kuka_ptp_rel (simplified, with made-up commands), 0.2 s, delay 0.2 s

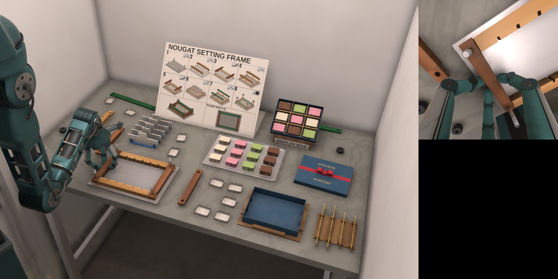R joints -24 -8 122 13 -80 153, 346 129 24, 1 -11 -99, -62 -78 8, 25, tips 0 -18 150, 24 14 153, -15 9 150. Torso joints 744. Base. Camera -198 -873 1012, 57 53 -63, 68 -74 0

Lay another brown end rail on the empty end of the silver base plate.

PTP_REL {A1 0.08, A2 0.01, A3 -0.01, A4 0.06, A5 -0.02, A6 -0.06}
GRIP(52.5)
SET_thumb({thumb_x 0.0, thumb_y -4.2, thumb_z 0.2})
SET_middle({middle_x 1.2, middle_y -0.7, middle_z 0.4})
